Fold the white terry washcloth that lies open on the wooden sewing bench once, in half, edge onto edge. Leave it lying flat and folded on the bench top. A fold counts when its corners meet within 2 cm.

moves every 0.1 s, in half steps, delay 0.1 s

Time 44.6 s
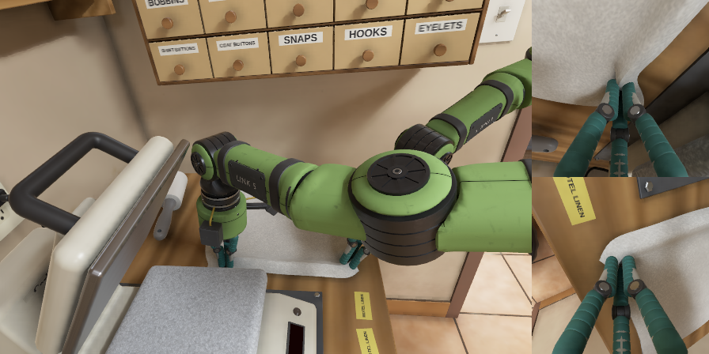C534 R526618349455589490413454482007e613553382 L468619354489599497572506431005e526555310

R505504506 L496496501
R505496506502500494500 L495490503499498502500
R504490507 L493482504501498504500
R504482507 L494476507
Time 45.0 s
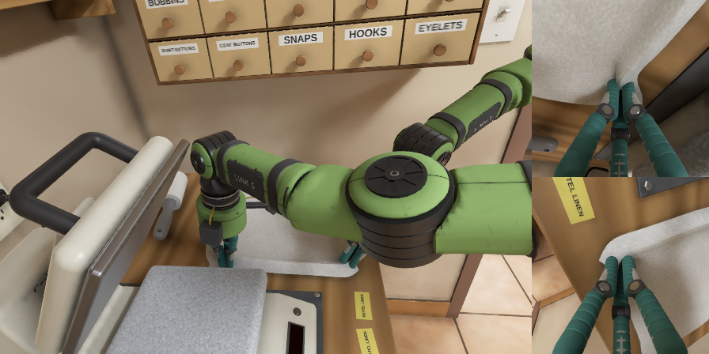C534 R526618349456589491413455482007e613552383 L468619354489599497573506432005e526555309

R504476507501500496500 L494470507500500506500
R505472510 L495468509500500506500
R505470512501500496500 L495468511
R504472514 L496468513501500504500
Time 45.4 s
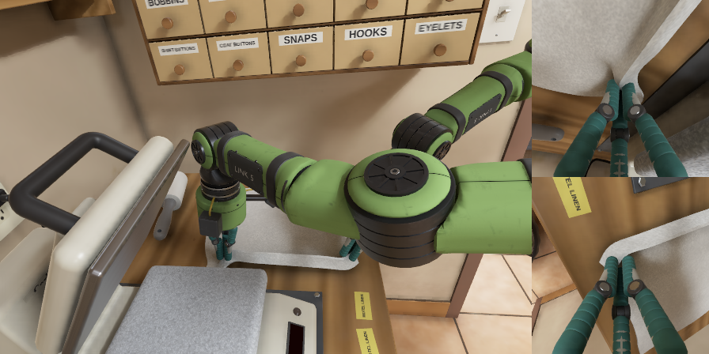C534 R526614351457590492412456481007e613549384 L468614356486599497573508432005e525553308

R504472514501500496500 L497470516503500505500
R504474516 L499472518502500507500
R505474518 L497472518
R504476520501500496500 L497474518500500506500
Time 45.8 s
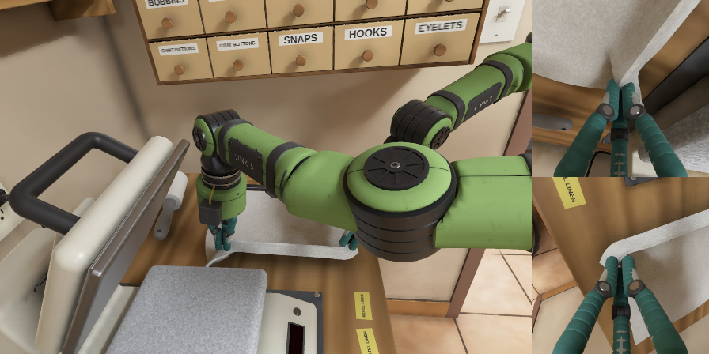C534 R526609353458590492412457481007e614547385 L468610358484599498572510432005e525552309

R504478522 L496476522
R505482525 L496478522500500506500
R505484525501500496500 L497482524
R505486525 L496484522
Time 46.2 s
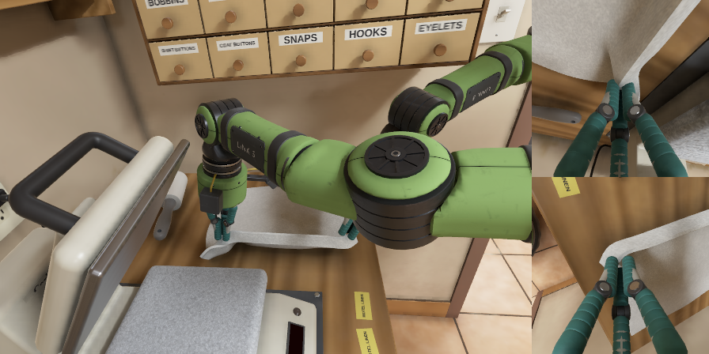C534 R526606357458591493411458481007e614545387 L468607361482598498572512431005e526550311

R504488520 L496484522501498504500
R504490520 L496486520501500504500
R505494518501500498500 L495490517
R504496514 L497492511501500504500
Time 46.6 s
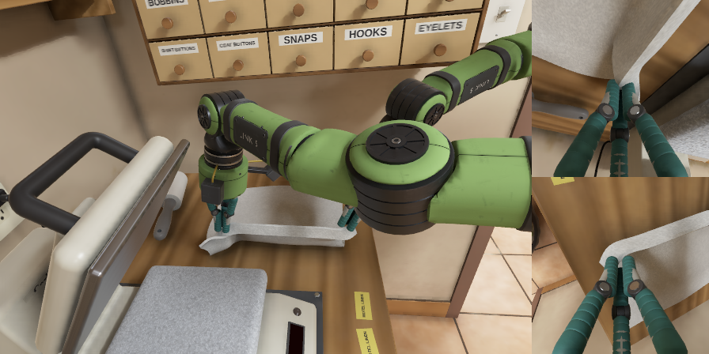C534 R527605360459591493411458481007e615544388 L468605365481598498572513432005e527549315

hold
hold
hold
hold
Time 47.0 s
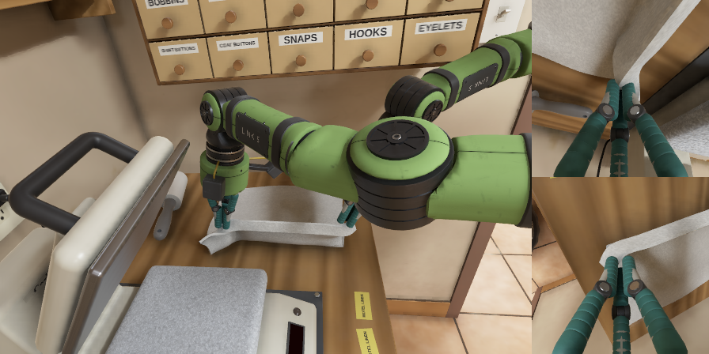C534 R527604361459591493411459481007e615544388 L468605366480598498572513432005e527549315

hold
R503498505501500498500 L496498505501502502500
R503496509 L497496510501506504500
R504494516501502498500 L498494514500510506500
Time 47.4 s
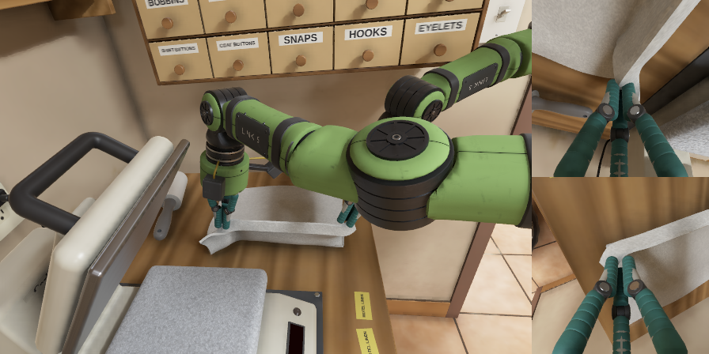C534 R527604361459591494411459481007e615544389 L468604366479598498571514431005e527549315

R505494518 L499492518500512508500
R504494522501504498500 L499490523499514510500
R503494524 L501490525499514510500
R503494526501504496500 L500492527499516510500
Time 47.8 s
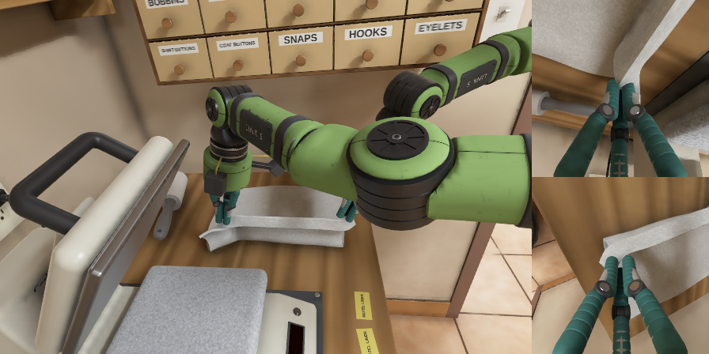C534 R527603364459591495410459482007e616543390 L469604369475597499566516427005e527549316

R504496528501504496500 L500492529499518510500
R503496530499506496500 L501494530498520512500
R505498533499506498500 L501494532498520512500
R504498535499506498500 L503496532498520512500
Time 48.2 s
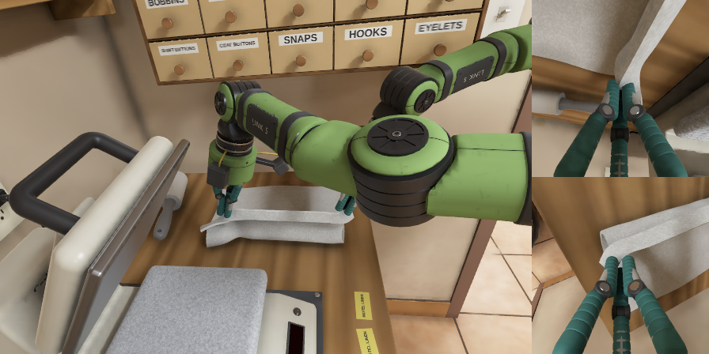C534 R527603369461592496409460485007e616543390 L469603373470596501558519421005e528549317

R504498535501506498500 L504498535498520512500
R502500534501506498500 L504500535498520512500
R502500534501506498500 L502502534498522512500
R502502536501506498500 L502502534498522512500
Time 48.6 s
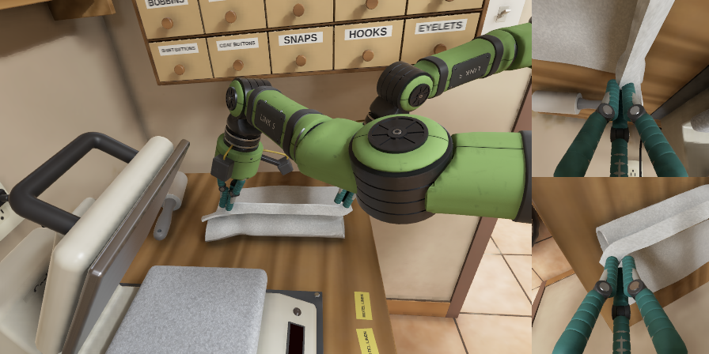C534 R527603374461592497409461487007e617543392 L470603379465594504548521415005e528549318

R504504537501506498500 L502504534498522512500
R504506535501506498500 L502504536498522512500
R504508535501506498500 L502506534499520510500
R503510532501506498500 L502506534499520510500
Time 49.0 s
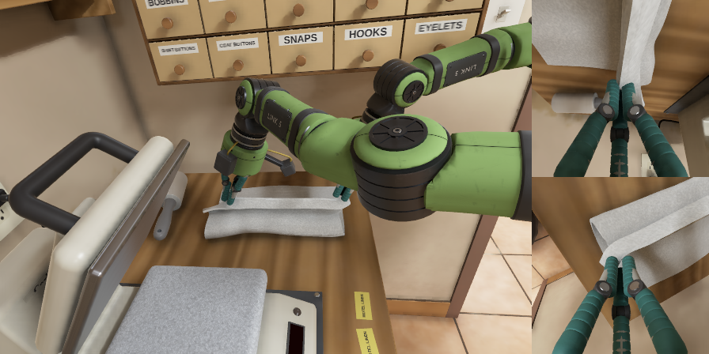C534 R528603379462592498408462490007e618543393 L470603384460591507537523410005e529550320

R503510532501506498500 L501508530499518510500
R503510530 L501510530499518510500
R504510528500506500500 L501512530499518510500
R503510526 L500512527499516510500
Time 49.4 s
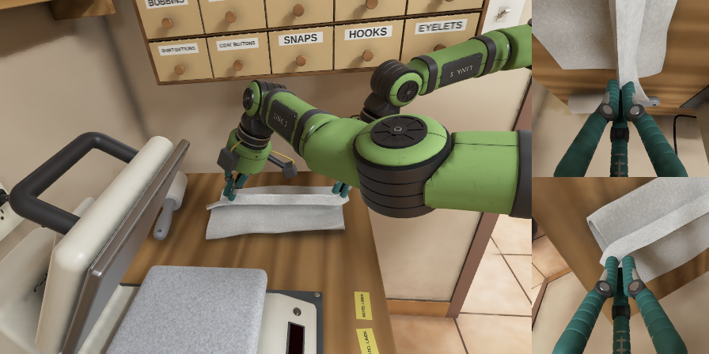C534 R528605384463593499408463492007e619544394 L471604388456589510527524407005e531551322

R503510524498504499500 L501510525500516508500
R502510521499504498500 L500508521498514508500
R503508518 L501508519498512506500
R502506513 L500506513
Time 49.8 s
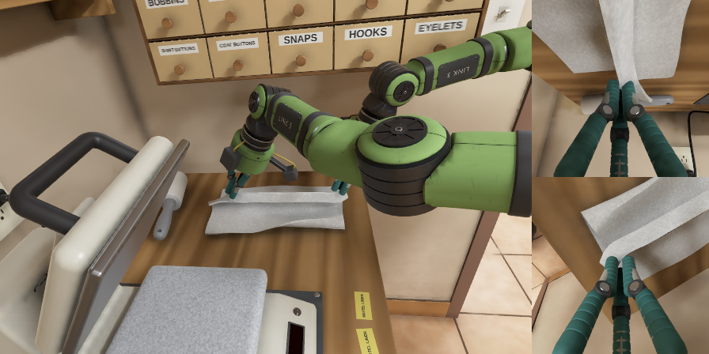C534 R529606388463593500407463495007e619545394 L471606392454588513518524405005e532552324

hold
hold
hold
hold
